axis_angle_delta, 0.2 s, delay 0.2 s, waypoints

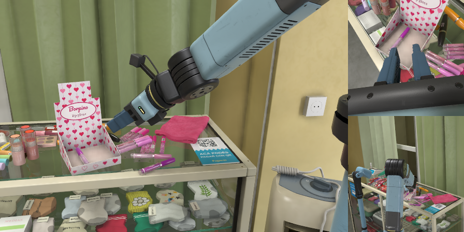R 233 705 1091, -15 79 -59, 95 28 14, 25. Camera -214 253 1324, 79 52 -33, 56 -83 3

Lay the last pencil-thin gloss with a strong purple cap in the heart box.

position: 3.0 -2.8 0.0; rotation: -0.10 -0.14 0.99 18.3
